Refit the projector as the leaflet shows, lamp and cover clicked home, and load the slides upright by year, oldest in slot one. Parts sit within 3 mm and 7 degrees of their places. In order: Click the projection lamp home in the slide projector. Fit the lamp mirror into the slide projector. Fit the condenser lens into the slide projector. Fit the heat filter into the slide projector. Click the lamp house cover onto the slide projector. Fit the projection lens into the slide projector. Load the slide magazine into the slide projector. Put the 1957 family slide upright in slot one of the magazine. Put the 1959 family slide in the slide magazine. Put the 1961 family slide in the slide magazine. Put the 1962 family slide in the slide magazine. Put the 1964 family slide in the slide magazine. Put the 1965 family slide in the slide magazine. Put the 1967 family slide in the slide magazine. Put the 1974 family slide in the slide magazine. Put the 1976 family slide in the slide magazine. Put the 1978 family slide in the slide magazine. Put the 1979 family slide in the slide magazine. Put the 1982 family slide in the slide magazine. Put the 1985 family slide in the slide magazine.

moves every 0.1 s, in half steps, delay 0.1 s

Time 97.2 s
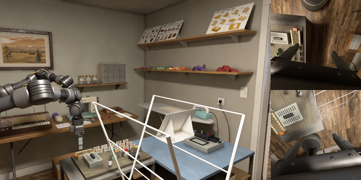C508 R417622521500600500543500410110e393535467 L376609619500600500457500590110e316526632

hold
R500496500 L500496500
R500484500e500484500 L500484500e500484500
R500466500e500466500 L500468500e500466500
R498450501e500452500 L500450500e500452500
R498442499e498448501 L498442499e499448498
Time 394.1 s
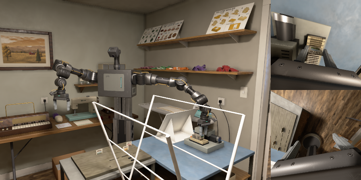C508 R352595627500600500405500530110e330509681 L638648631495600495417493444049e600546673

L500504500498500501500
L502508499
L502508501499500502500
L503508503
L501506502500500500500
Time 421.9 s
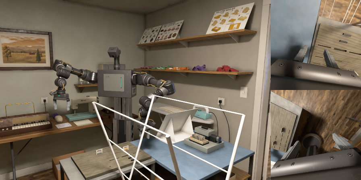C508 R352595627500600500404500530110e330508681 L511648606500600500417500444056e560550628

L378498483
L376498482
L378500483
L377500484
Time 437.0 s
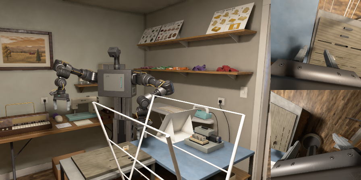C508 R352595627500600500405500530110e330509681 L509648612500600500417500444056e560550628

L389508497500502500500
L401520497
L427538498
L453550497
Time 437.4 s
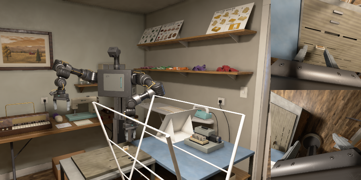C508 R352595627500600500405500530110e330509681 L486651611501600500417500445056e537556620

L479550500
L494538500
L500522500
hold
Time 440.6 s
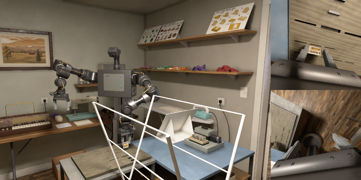C508 R352595627500600500405500530110e330509681 L481655612500600499417499444049e535558620

L546400501e556430505
L582434501500500500500e585446521
L609466502e600468535
L621492502501500502500e608486548
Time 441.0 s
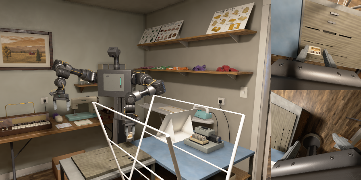C508 R352595627500600500405500530110e330509681 L492641612499600499417499444049e544548621

L623498500
L621500500
L619498501
L621500502498498501500
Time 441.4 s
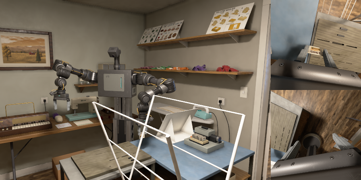C508 R353595627500600500404500530110e330509681 L516640611498600499417498444049e566546631

L620500503
L621500502
L621500502
L621500500498500501500e554490565
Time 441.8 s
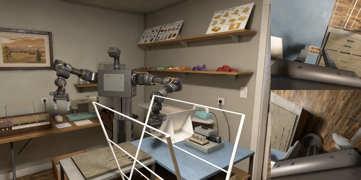C508 R352595627500600500405500530110e330509681 L540640611498600499417497444049e582545645

L619500501e548490563
L619498501499500502500e543490560
L618500503
L620498503
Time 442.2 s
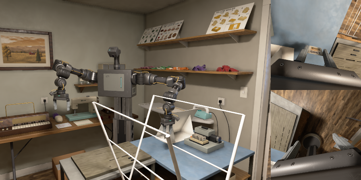C508 R352595627500600500405500530110e330509681 L564640611496600498417496444049e592543658

L618500505498498501500
L619500509
L620500513
L620498517498500501500
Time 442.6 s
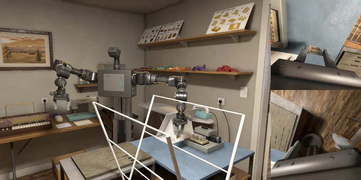C508 R352595627500600500405500530110e330509681 L588640612495600497418495443049e598543667

L617500522
L616500527
L617500529
L616500533498500501500
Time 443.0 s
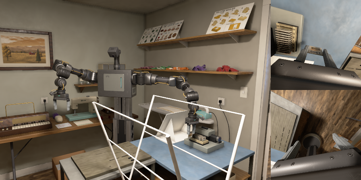C508 R352595627500600500405500530110e330509681 L615640617494600497418493443049e600543671

L614500535
L608500535500498500500
L598504530500498500500e474526453
L573522521
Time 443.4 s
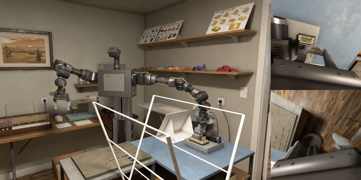C508 R352595627500600500405500530110e330509681 L636641624493600496419492443049e597547666

L543536512
L517546508
L506540505
L501524502
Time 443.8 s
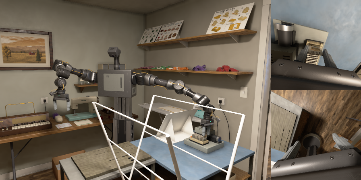C508 R352595627500600500405500530110e330509681 L642648625493600496418492443049e594553662

hold
hold
hold
hold
hold
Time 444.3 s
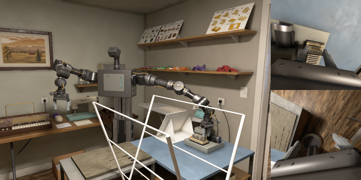C508 R352595627500600500405500530110e330509681 L642650626493600496418492443049e594555662

hold
L500504500
L500508500
L500510500498502501500
L502508501
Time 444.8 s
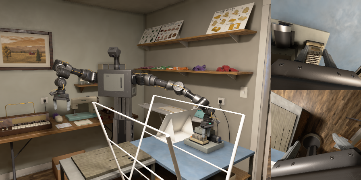C508 R352595627500600500405500530110e330509681 L642651625493600496418492443049e593556662

L503506503500500500500
L501506502501500498500
L500506500503500495500
L499504498
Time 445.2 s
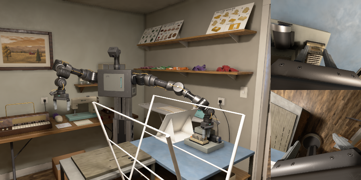C508 R352595627500600500404500530110e330509681 L642652626494600496418493443049e593557662

L499504498503500497500
L499504498
L499506498501500496500
L499506498501500496500
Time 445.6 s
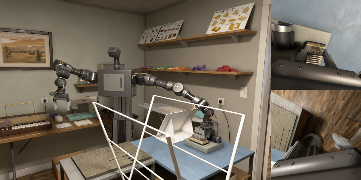C508 R352595627500600500405500530110e330509681 L642653626496600498418495443049e592557661

L499504498501500496500
L499504498503500497500
L499506498
L499506498501500498500
